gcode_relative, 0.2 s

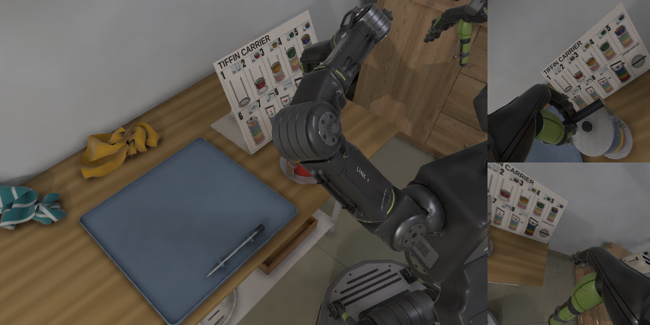R 339 -121 352, 0 0 -100, 100 0 0, 96, tips 15 -12 123, 21 106 124, 4 106 125, -13 107 122, -28 104 102. L 408 193 305, 0 0 -100, -93 -36 1, 10, tips 14 -34 124, 23 -59 125, 6 -60 125, -10 -43 56, -22 -42 51. Base. Camera -247 676 900, 61 -26 -75, -40 -91 -1

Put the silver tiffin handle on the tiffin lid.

T2 G91 G1 X0.1 Y0.0 Z-7.2 A0.0 B0.0 C0.0 S0.0
